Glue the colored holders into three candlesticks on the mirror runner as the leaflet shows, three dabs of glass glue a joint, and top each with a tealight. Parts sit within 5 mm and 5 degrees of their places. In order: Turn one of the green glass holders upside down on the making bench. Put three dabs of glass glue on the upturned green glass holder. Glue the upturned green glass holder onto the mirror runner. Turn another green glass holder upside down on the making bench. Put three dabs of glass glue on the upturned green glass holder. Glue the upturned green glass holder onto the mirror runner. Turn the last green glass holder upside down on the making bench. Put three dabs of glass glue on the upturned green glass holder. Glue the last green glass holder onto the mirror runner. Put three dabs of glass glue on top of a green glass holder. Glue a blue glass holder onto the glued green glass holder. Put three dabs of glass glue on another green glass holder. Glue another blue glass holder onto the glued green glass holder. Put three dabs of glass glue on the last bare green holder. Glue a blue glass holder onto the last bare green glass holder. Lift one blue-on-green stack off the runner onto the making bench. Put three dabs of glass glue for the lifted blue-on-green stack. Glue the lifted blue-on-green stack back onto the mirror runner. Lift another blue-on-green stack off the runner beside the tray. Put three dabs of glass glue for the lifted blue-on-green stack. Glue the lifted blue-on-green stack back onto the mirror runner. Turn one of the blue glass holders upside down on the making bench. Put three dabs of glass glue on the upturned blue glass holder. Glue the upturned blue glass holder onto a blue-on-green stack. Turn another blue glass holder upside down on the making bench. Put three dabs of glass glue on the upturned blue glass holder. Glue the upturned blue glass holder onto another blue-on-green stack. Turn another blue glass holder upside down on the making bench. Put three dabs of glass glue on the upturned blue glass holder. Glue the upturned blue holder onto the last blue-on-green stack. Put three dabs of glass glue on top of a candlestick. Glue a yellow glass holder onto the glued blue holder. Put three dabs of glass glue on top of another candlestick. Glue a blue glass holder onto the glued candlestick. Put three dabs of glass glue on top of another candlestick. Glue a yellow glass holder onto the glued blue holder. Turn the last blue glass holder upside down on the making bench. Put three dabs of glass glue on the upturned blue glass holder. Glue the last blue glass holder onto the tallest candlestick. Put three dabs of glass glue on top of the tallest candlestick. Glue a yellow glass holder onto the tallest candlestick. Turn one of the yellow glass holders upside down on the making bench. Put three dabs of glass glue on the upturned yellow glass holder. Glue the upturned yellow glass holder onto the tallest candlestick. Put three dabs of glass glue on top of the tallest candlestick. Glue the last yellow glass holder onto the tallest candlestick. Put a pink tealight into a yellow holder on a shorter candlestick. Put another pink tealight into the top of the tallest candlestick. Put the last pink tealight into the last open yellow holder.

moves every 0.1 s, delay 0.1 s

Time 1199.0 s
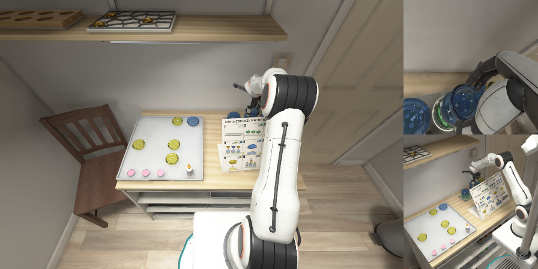C549 R582671450501600500564500577079t521514677i534614678m509615678r485561580l469559572e550556332 E500550

R500501499
R500501499
R500502498
R500502498
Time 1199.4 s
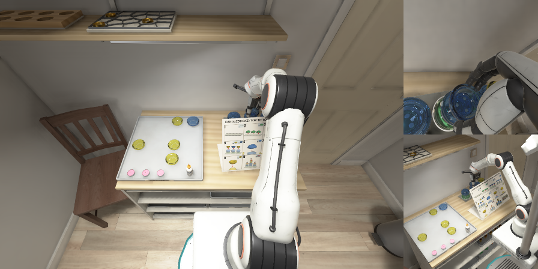C549 R582672450500600500564500577079t521514677i534614678m509615678r485561580l469559572e550557333 E500550

R500501499
R500501499
hold
Rt502514500
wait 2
Rt502512500i499495500m500495499
Rt501510500i499496500
Rt501509499m500496499
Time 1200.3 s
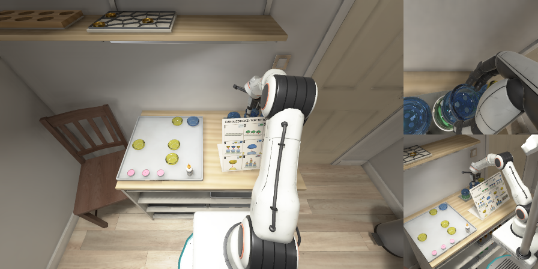C549 R583673450500600500564500577080t521513677i534614678m509615678r485561580l469559572e550557333 E500550

Rt501508500i499496500
Ri499497500
R500501498t501507500m500497500r500500501l501500501
Rl501499501
Rr500500501
Rr500499501l501499501
Rt501506500
R500499499r500500501l501500501
hold
R500499499
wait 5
Rr500500501l501500501
Rt500503500i500499500m500499500l500500501
Rt500499500i500501500m500501500r500500499l500500499
Rr500500499l500500499
Rt500498500i500502500m500502500
Rt500498500i500502500m500502500
